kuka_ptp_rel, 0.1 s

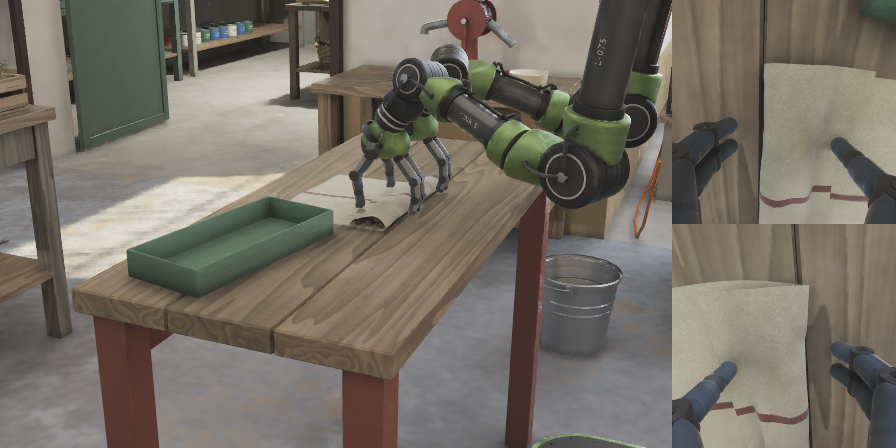R joints -23 1 111 -14 -78 -158, 487 -72 31, -5 -1 -100, -100 0 5, 90, tips 0 -55 146, 12 52 147, -12 52 147. L joints -22 1 111 -13 -77 -159, 487 78 32, -5 0 -100, 100 0 -5, 90, tips 0 55 146, 12 -53 147, -12 -53 147. Torso joints 599. Base. Camera -87 1468 511, 41 -85 -33, -90 -44 -1

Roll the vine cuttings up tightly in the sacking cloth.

R: PTP_REL {A1 0.51, A2 1.52, A3 -1.31, A4 0.41, A5 -0.44, A6 -0.53}
R: GRIP(84.2)
R: SET_thumb({thumb_x 0.0, thumb_y 2.2, thumb_z 0.0})
L: PTP_REL {A1 0.51, A2 1.40, A3 -1.18, A4 0.48, A5 -0.26, A6 -0.51}
L: GRIP(84.2)
L: SET_middle({middle_x 0.0, middle_y 1.9, middle_z 0.1})
